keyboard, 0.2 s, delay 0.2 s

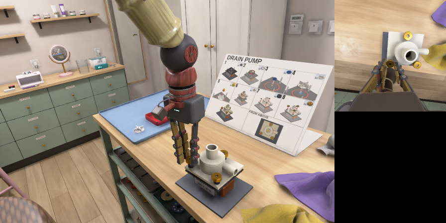R 20 361 478, 1 100 0, 74 -1 -68, 24. Camera 466, -4 42 91, 99 11 0

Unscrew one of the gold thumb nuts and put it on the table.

> r4 x14
